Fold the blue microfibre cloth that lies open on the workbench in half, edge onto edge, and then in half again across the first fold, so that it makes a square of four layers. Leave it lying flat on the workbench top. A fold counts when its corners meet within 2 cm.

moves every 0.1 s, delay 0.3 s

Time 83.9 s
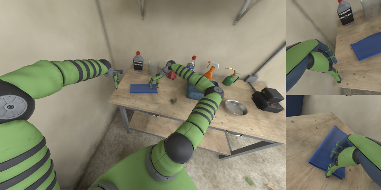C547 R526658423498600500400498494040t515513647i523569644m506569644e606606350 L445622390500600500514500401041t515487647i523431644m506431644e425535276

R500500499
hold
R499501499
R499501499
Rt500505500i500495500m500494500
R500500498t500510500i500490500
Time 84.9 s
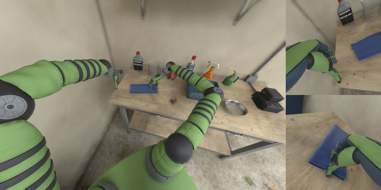C547 R526660423498600500400498494028t515520647i523562644m506564644e606607350 L445622390500600500514500401041t515487647i523431644m506431644e425535276

R500501499t501515500i499491497m500496498
Rt501515500m500496499
R500501499i499493499m500496500
Rt500504499i500496500
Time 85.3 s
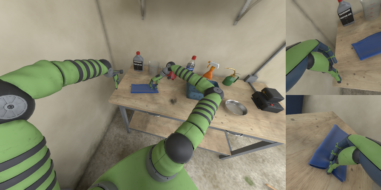C547 R526660423498600500400498494021t515524647i523559643m506560643e606607350 L445622390500600500514500401041t515487647i523431644m506431644e425535276

Rt500501500i500497501
R500501499t500501500m500498501
Rt500501500
Rt500501500i500499500
R500502499t500505500i500497499m500498500
Rt500510499i499494498m500496499
Rt501514499i499493497m500495498
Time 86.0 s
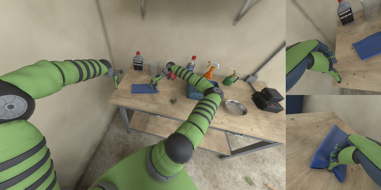C547 R526661423497600500400497494007t515531646i523552643m506554643e606607350 L445622390500600500514500401041t515487647i523431644m506431644e425535276

Ri499493498
R501501498t501514499i499492498m499495499
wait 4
R498493499
R495484499m500496499
R488473499
R481466498500501500500t500513499
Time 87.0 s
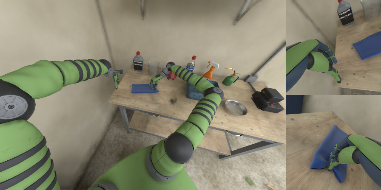C547 R526661423497600500400497494005t515532646i523551643m506553643e606607350 L445622390500600500514500401041t515487647i523431644m506431644e425535276

R473463498t500512499i499494498e485482510
R465463498t500511499e481483513
R457468499500501500500t500510499i499495498m500497499e477486516
R450473499t500509499
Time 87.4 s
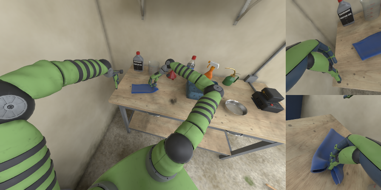C547 R521651423498600500400498495005t515532646i523551643m506552643e603601351 L445622390500600500514500401041t515487647i523431644m506431644e425535276

R445483498t500508500i499496499
R443491498500501501500t500507500
R444502498t500506500i500497499m500498500
R448511498e470504520
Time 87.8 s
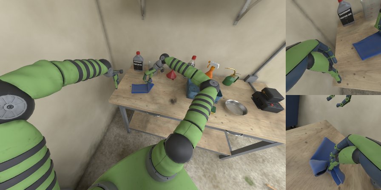C547 R506642423498600500400498495005t515531646i523551643m506552643e595596357 L445622390500600500514500401041t515487647i523431644m506431644e425535276

R455520498501501500500t500506500e474510518
R463524499t500505500i499498499e479514515
R473526498m500499499
R481524498
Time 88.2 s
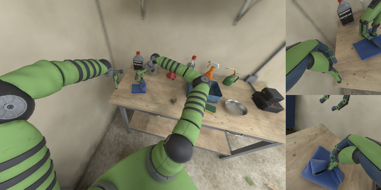C547 R488645422497600500400497496005t515531646i523551643m506552644e585596363 L445622390500600500514500401041t515487647i523431644m506431644e425535275

R489517498t500506500i500497499m500498499
Rt501508500i500496499
Rt501509499i499495498m500497499
hold
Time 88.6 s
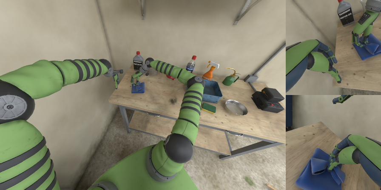C547 R481653422498600500400498497006t515531646i523551643m506553644e581600366 L445622390500600500514500401041t515487647i523431644m506431644e425535275

Rt500508499i499496498
Rt500506500i500497499
Rt500504500i500498499m500499499
Rt500495501i500506500m500506500
Rt500486500i500515500m500514500
Rt500483500i500516500m500515500
hold
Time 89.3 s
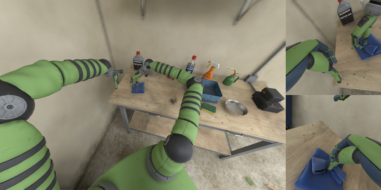C547 R481654422497600500400497497008t515530646i523552643m506554643e581601367 L445622390500600500514500401041t515487647i523431644m506431644e425535275

hold
hold
hold
hold
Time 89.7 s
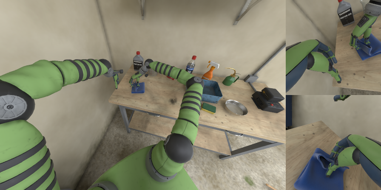C547 R481654422497600500400497497039t515514646i523568643m506569643e581601367 L445622390500600500514500401041t515487647i523431644m506431644e425535275

hold
R500495498
R500489498
R499482495500500499500
R499477492
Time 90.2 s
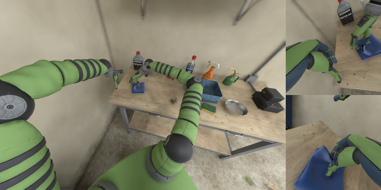C547 R481653422497600500400497497040t515513646i523568643m506569643e581600367 L445622390500600500514500401041t515487647i523431644m506431644e425535275

R498478485500500498500
R499483478500500497500
R498494474e507490494
R498507473500500498500e508496495
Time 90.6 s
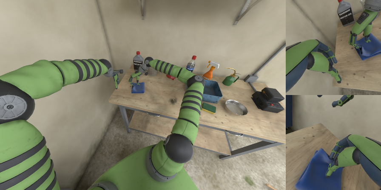C547 R480647420498600500400498497040t515513646i523568643m506569643e581596366 L445622390500600500514500401041t515487647i523431644m506431644e425535275

R498517477499500498500e507503497
R498523483499500498500e504506499
R499524489500500498500e502508501
R500523494500501498500
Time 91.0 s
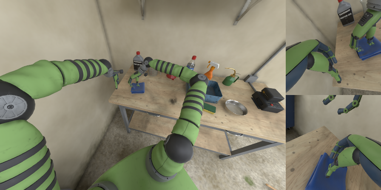C547 R480648412501600500400501497040t515513646i523568643m506569643e583593364 L445622390500600500514500401041t515487647i523431644m506431644e425535276

R500518496
R500510498500500499500
hold
hold
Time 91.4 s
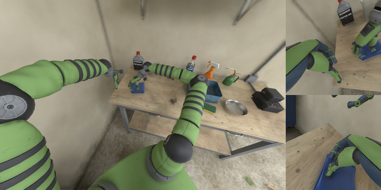C547 R480656410503600500400503498040t515513646i523568643m506569643e584595364 L445622390500600500514500401041t515487647i523431644m506431644e425535275

hold
R501486498t500494500i500506501m500505501
R503472497t500493500i500507501m500506501
R508457496t500493499m500506500e505482492
R515450494t500498500i500501500m500501500e509479488
